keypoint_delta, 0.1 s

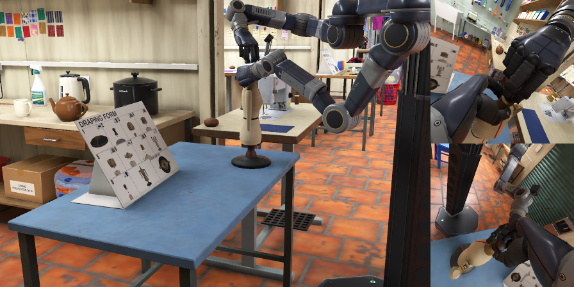R 134 130 1764, 0 100 0, 35 0 -94, 21, tips 15 28 124, 24 64 125, 6 65 125, -10 40 64, -21 39 57. L 131 176 1758, 21 42 88, 97 0 -23, 27, tips 15 -24 124, 24 -65 125, 7 -67 125, -10 -43 56, -22 -42 51. Base. Camera 520, 0 24 97, 100 1 0

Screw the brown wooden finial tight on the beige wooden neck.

R501500500516499488484499513t501513497i499493498m500493498r500500498l501500498 L501500501485501503515500496t500478494i499510497m499513495r500500500l500500500 B500500500
